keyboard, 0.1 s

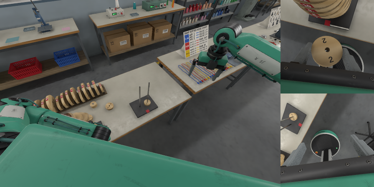R 326 403 422, 0 100 0, 95 0 -30, 110. L -254 685 150, -39 92 6, 80 30 52, 73. Base. Camera 1637, 0 80 60, 100 0 0

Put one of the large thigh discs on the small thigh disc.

L> d15 r7 w18 i1 e2 l1 x10
